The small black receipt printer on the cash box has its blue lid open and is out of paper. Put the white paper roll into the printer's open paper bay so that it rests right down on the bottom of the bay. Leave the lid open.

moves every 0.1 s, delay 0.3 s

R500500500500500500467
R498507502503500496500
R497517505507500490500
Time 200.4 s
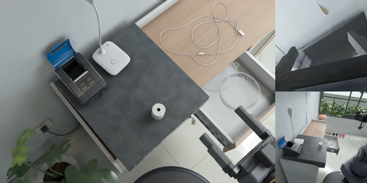C570 R549646286438507578424470443110e522602200

R496529509512499481500
R495540511517498472500
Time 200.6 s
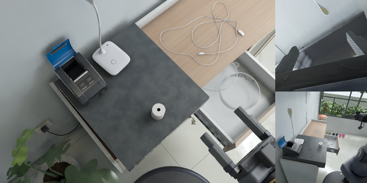C570 R549647287438507578423473442096e523602200

R495544511521497466500
R495544510523496462500
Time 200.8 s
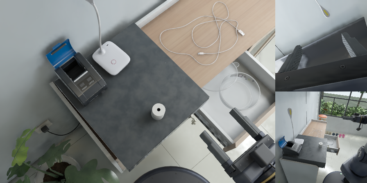C570 R548653288439508579421489440078e526601202

R496542509522495461500
R496540509521493460500
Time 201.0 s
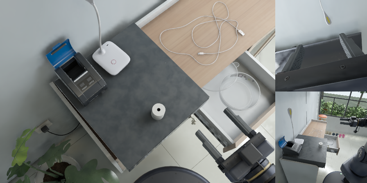C570 R547663291439511579423519439077e532600206

R497538508521491460500
R497536508521490460500
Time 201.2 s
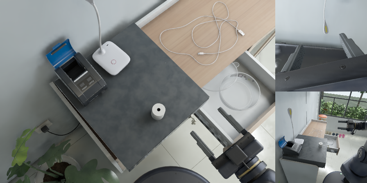C570 R546672293440515579436550442077e539600210

R496535507520489460500
R496534507519487460500
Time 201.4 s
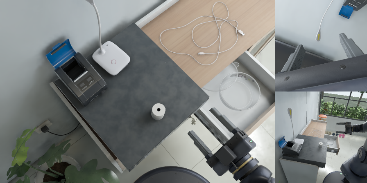C570 R545681295440520578458575449077e544600216

R496534507519485461500
R496533506519484462500
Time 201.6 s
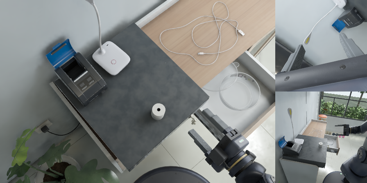C570 R544689296440525576487591460077e549601221

R496532506519482463500
R496530506518480463500
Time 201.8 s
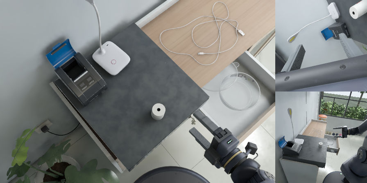C570 R543696298440532574519595474077e553602226

R495530506517479464500
R494530506517478465500
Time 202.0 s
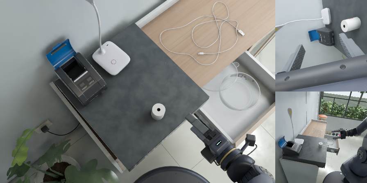C570 R542703299440538571547588493077e556604231

R494530507517476466500
R493529507516474468500
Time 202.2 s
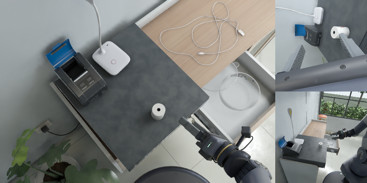C570 R542710300440545567569572513077e557606236

R491528508515473470500
R491527509515474472500
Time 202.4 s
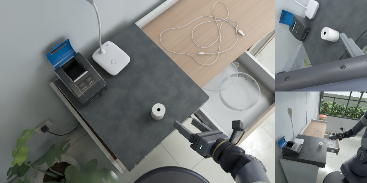C570 R540717302441551562580549536077e559607241

R490524509511479479500
R490519508507487487500
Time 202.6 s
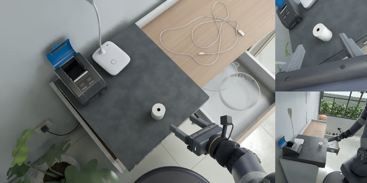C570 R538723304441558556578525557077e559610246

R492511506503494494500
R496504502501498498500
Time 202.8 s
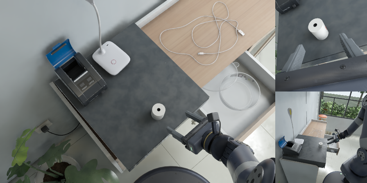C570 R536729306442563552570506571077e559612251

hold
hold
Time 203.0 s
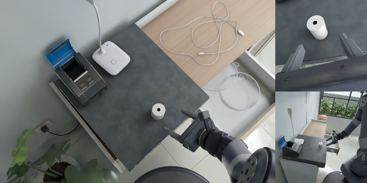C570 R535732307442564550566501575077e558613254

hold
hold
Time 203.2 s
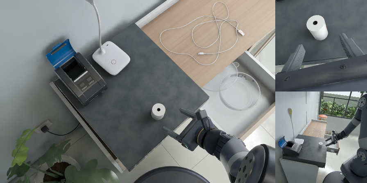C570 R534732307442564550566500575077e558614255

R493508504500500500485
R485517509
R481521512
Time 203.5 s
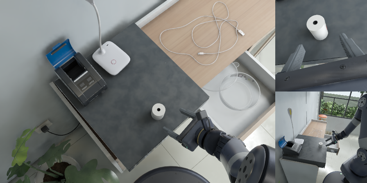C570 R534732307442564550566500575077e558614254

R482521513
R486516511
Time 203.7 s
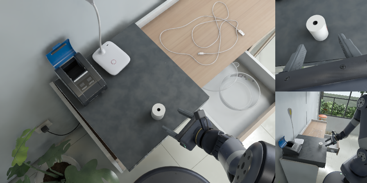C570 R531736309442564550566500575063e557616259

R490511507
R495505503
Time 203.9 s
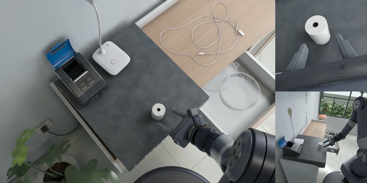C570 R527740312442564550566500575062e556620265

hold
hold
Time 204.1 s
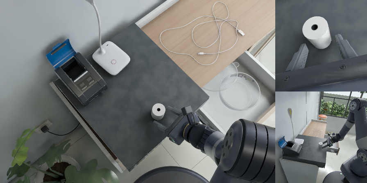C570 R525743314442564550566500575062e555622268

hold
hold
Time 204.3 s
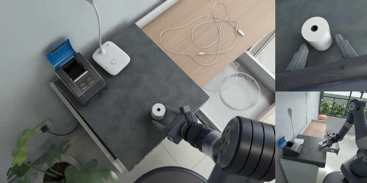C570 R525743314442564550566500575062e554623269

hold
R499499499
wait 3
R500500500500500500460
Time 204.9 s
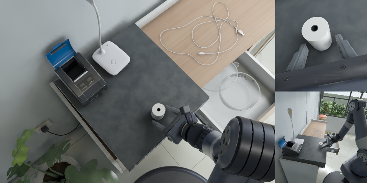C570 R525743314442564550566500575062e554623269

R500500500500500500460
R500500500500500500460
R499499500500500500460
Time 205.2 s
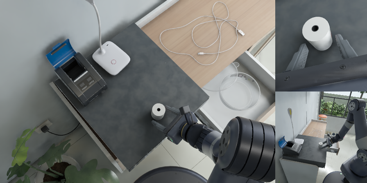C570 R525743314442564550566500575061e554623269

R499499499500500500460
R499500499500500500490
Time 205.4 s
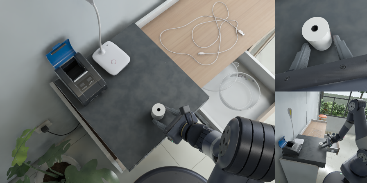C570 R525743314442564550566500575045e554623269

R499493500500500500490
R497481501500500500490
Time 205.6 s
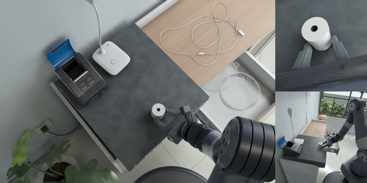C570 R525743314442564550566500575044e554622269

R488469504501497497500
R476461508501492493500
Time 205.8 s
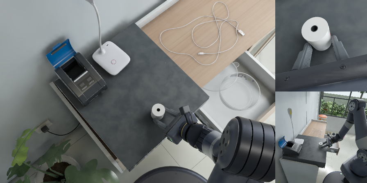C570 R524742314442564550566500575044e554622268

R465462512501486488500
R458468514502481482500
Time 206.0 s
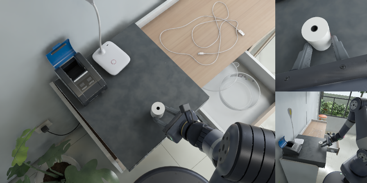C570 R522736315443565550564499576044e551617262

R455475516502479478500
R457480516501479477500
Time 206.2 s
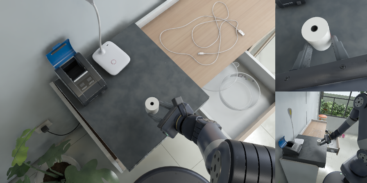C570 R515727318444570544556493583044e544611254

R460485517502480476500
R460488518503481475500
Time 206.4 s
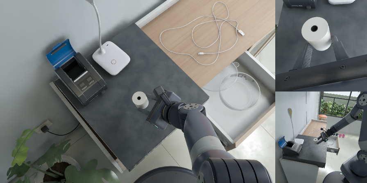C570 R505722321450578537539483590044e537608249

R460490518503482473500
R459491521505482470500
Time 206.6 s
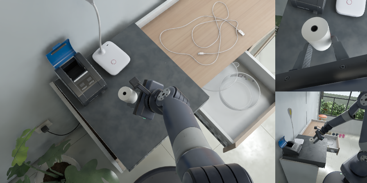C570 R496718325460586531521476595044e531608248

R455492525507481467500
R453494528510482466500
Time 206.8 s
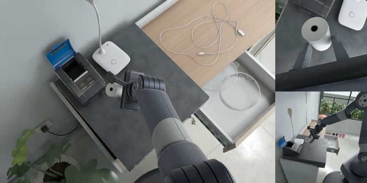C570 R487716329474592528502472596044e525610250

R454495530512483466500
R454496531514483468500
